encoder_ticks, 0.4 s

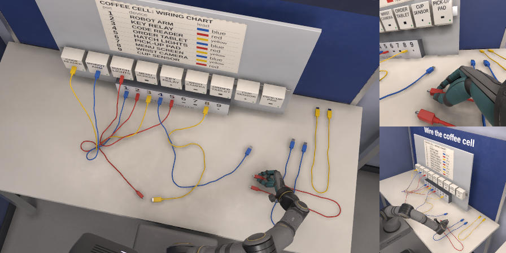R joints 78 53 30 95 -132 -52 113, 439 -216 15, 13 76 -64, 99 -17 0, 2, tips 13 27 104, 15 47 106, 6 37 55. Torso joints 508. Base. Camera -86 -53 1755, 36 8 -93, 20 -98 0
2936,2655,2387,3135,543,1460,3335,2,13,27,104,15,47,106,6,37,55,508,0,0,2048

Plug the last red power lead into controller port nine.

2998,2505,2480,3302,702,1597,3342,0,15,39,101,16,35,101,6,38,52,508,0,0,2048
